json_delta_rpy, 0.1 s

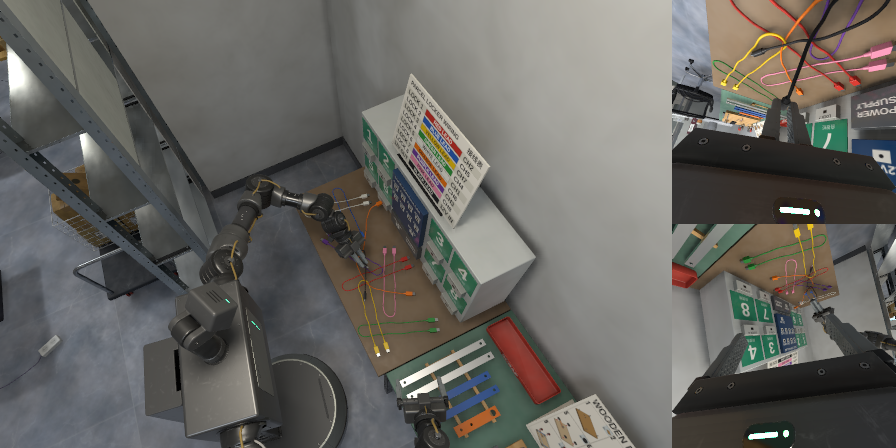R 541 -171 319, 18 80 -57, -98 22 0, 110. L 513 329 140, 33 -58 -74, 87 50 0, 11. Base. Camera 378 -339 1643, 5 50 -86, 96 -26 -10

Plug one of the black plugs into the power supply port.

{"left": {"position": {"x": 5.5, "y": 7.6, "z": 0.0}, "rotation": {"roll": 0.0, "pitch": 0.0, "yaw": 3.7}, "grip": 0.00}}
